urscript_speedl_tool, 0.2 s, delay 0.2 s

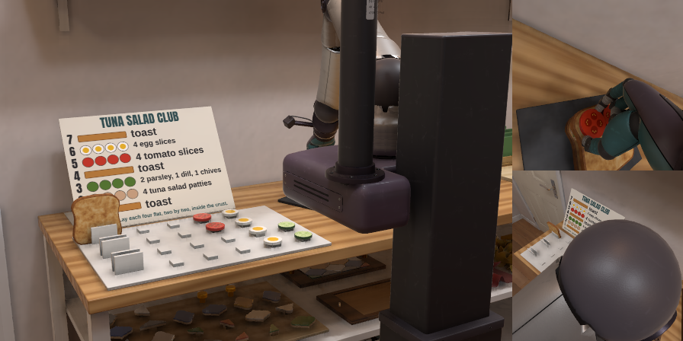R 162 457 1769, 0 100 0, -9 0 100, 27, tips 16 17 124, 15 73 125, 6 45 63, -10 43 56, -22 42 51. Base. Camera 529, 0 24 97, 100 1 0

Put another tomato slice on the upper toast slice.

speedl(in_tool([-0.001, 0.002, -0.001, 0.00, 0.00, 0.00]), a=5)
rq_move(168)
set_thumb([-0.001, -0.029, 0.001])
set_index([-0.001, 0.029, 0.002])
set_middle([0.000, 0.000, 0.000])
set_ring([0.000, 0.000, 0.000])
set_little([0.000, 0.000, 0.000])
set_base([0.000, 0.000, 0.00])
